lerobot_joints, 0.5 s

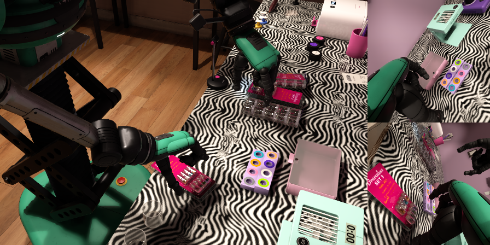R joints -54 136 19 116 -64 -22 128, 497 -152 65, 52 6 -85, 26 94 23, 57, tips 15 -3 125, 15 94 125, 6 44 74, -10 40 66, -22 39 60. L joints 68 28 -59 97 44 -76 31, 572 23 171, 2 2 -100, -90 44 -1, 46, tips 15 -4 125, 15 -87 126, 6 -44 74, -9 -40 66, -21 -39 60. Torso joints 233. Camera 658 -595 614, -28 70 -66, 93 37 0
{"right_j1.pos": -53.5, "right_j2.pos": 136.2, "right_j3.pos": 18.5, "right_j4.pos": 115.5, "right_j5.pos": -64.2, "right_j6.pos": -22.3, "right_j7.pos": 128.0, "right_grip.pos": 59, "right_thumb_x.pos": 15.1, "right_thumb_y.pos": -2.7, "right_thumb_z.pos": 124.7, "right_index_x.pos": 15.4, "right_index_y.pos": 93.7, "right_index_z.pos": 125.4, "right_middle_x.pos": 6.1, "right_middle_y.pos": 43.9, "right_middle_z.pos": 74.3, "right_ring_x.pos": -9.7, "right_ring_y.pos": 40.0, "right_ring_z.pos": 65.9, "right_little_x.pos": -21.5, "right_little_y.pos": 39.0, "right_little_z.pos": 60.2, "left_j1.pos": 67.9, "left_j2.pos": 27.9, "left_j3.pos": -58.9, "left_j4.pos": 97.4, "left_j5.pos": 44.1, "left_j6.pos": -75.6, "left_j7.pos": 30.9, "left_grip.pos": 48, "left_thumb_x.pos": 15.2, "left_thumb_y.pos": -4.0, "left_thumb_z.pos": 124.8, "left_index_x.pos": 15.1, "left_index_y.pos": -86.6, "left_index_z.pos": 125.5, "left_middle_x.pos": 6.2, "left_middle_y.pos": -43.5, "left_middle_z.pos": 74.2, "left_ring_x.pos": -9.5, "left_ring_y.pos": -40.0, "left_ring_z.pos": 66.3, "left_little_x.pos": -20.9, "left_little_y.pos": -38.7, "left_little_z.pos": 59.9, "t1.pos": 232.5}

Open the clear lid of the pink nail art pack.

{"right_j1.pos": -54.8, "right_j2.pos": 147.3, "right_j3.pos": 21.0, "right_j4.pos": 125.4, "right_j5.pos": -17.5, "right_j6.pos": -31.4, "right_j7.pos": 87.9, "right_grip.pos": 58, "right_thumb_x.pos": 15.1, "right_thumb_y.pos": -1.2, "right_thumb_z.pos": 124.3, "right_index_x.pos": 15.4, "right_index_y.pos": 94.7, "right_index_z.pos": 125.0, "right_middle_x.pos": 6.1, "right_middle_y.pos": 43.8, "right_middle_z.pos": 74.3, "right_ring_x.pos": -9.9, "right_ring_y.pos": 39.9, "right_ring_z.pos": 66.3, "right_little_x.pos": -21.5, "right_little_y.pos": 39.0, "right_little_z.pos": 59.3, "left_j1.pos": 67.8, "left_j2.pos": 25.2, "left_j3.pos": -61.0, "left_j4.pos": 93.8, "left_j5.pos": 53.7, "left_j6.pos": -67.9, "left_j7.pos": 10.2, "left_grip.pos": 40, "left_thumb_x.pos": 15.1, "left_thumb_y.pos": -7.2, "left_thumb_z.pos": 124.0, "left_index_x.pos": 14.7, "left_index_y.pos": -85.8, "left_index_z.pos": 125.3, "left_middle_x.pos": 6.2, "left_middle_y.pos": -43.5, "left_middle_z.pos": 74.3, "left_ring_x.pos": -9.7, "left_ring_y.pos": -40.0, "left_ring_z.pos": 66.2, "left_little_x.pos": -21.1, "left_little_y.pos": -38.9, "left_little_z.pos": 59.9, "t1.pos": 229.8}
